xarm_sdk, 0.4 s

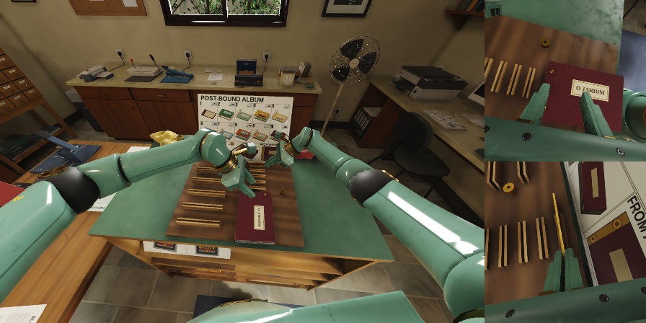R 617 -187 31, 16 63 -76, 98 -20 5, 3. L 435 -78 122, -13 -55 -82, -98 20 2, 45. Base. Head -7 46. Camera 125 -10 570, 69 -8 -72, -12 -99 0
right.set_servo_cartesian([616.7, -187.2, 31.5, 176.4, -40.3, 80.9])
right.set_gripper_position(20)
left.set_servo_cartesian([434.5, -78.3, 122.0, 178.7, -34.6, -100.9])
left.set_gripper_position(348)
base.move(0.0, 0.0, 0.0)
head.move(-6.9, 45.7)

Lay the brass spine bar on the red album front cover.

right.set_servo_cartesian([603.6, -183.7, 63.2, 181.3, -41.6, 74.3])
right.set_gripper_position(2)
left.set_servo_cartesian([434.7, -78.4, 122.4, 178.8, -34.6, -100.9])
base.move(0.0, -0.1, 0.0)
head.move(-7.0, 45.8)
